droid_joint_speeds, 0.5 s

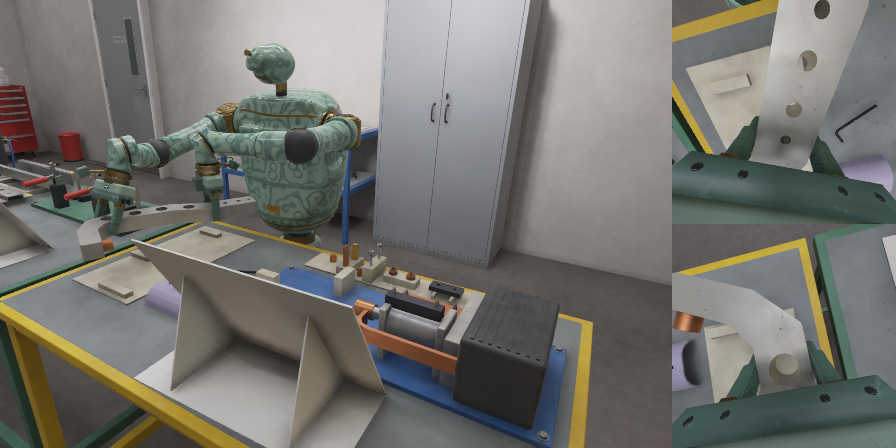R joints 80 18 -58 70 79 -105 -107, 687 -143 114, 42 0 -91, 1 -100 0, 57. L joints 102 14 -93 99 124 -105 92, 444 2 110, -1 0 -100, 44 90 0, 60. Torso joints 281. Base. Camera 1293 927 545, -80 -47 -36, -51 86 2

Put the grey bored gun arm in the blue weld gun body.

[-0.05, 0.07, -0.06, 0.24, 0.04, -0.25, 0.67, 0.58, -0.10, 0.22, 0.09, 0.09, -0.02, -0.12, -0.48, 0.55, 0.005, 0.000, 0.000, 0.000]
